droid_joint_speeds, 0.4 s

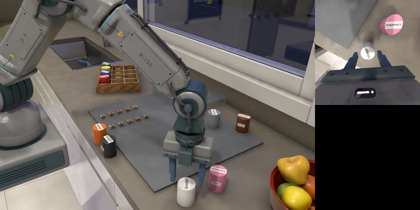R joints 62 38 10 96 -8 46 -88, 372 -444 75, 1 0 -100, 63 -78 0, 59. Torso joints 613. Base. Camera 12 -847 563, 49 74 -46, 83 -56 0

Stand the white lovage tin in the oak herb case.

[-0.01, 0.07, -0.01, 0.02, -0.02, -0.09, 0.01, 0.46, 0.000, 0.000, 0.000, 0.000]
